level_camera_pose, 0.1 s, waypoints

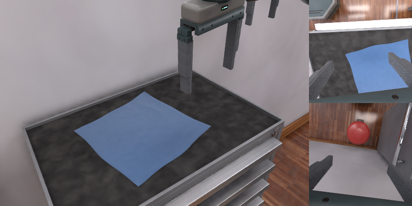R 405 311 1022, 0 100 0, -84 0 -55, 128. L 107 272 504, 1 100 8, -78 6 -62, 128. Camera 1468, -3 56 83, 100 5 0
R601578506500600500416500445128 L527568376501600508422506438128

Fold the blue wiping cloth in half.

R601578505500600500416500445128 L517572370502599512427510433128
